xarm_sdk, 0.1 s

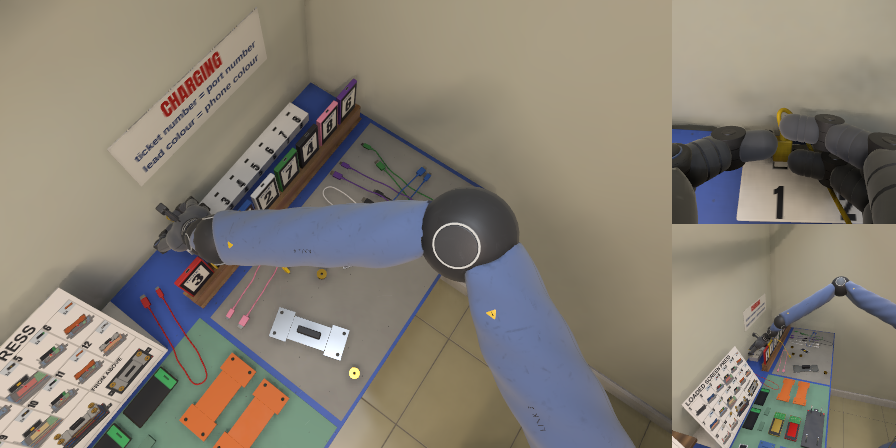R 728 -1057 880, 44 -49 -75, -73 -68 2, 4, tips 0 -17 159, 15 6 161, -15 14 161. Base. Camera 427 -610 1880, -8 -35 -94, -98 19 1
arm.set_servo_cartesian([727.8, -1056.7, 879.8, 178.2, -41.2, -45.8])
arm.set_gripper_position(24)
arm.move_thumb(0.0, -16.8, 159.0)
arm.move_index(15.2, 5.9, 161.4)
arm.move_middle(-15.2, 14.2, 160.7)
base.move(0.0, 0.0, 0.0)

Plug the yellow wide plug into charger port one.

arm.set_servo_cartesian([724.7, -1054.3, 878.5, 182.5, -40.7, -44.9])
arm.set_gripper_position(0)
arm.move_thumb(0.0, -10.9, 156.0)
arm.move_index(15.2, 1.3, 158.3)
arm.move_middle(-15.2, 9.3, 158.4)
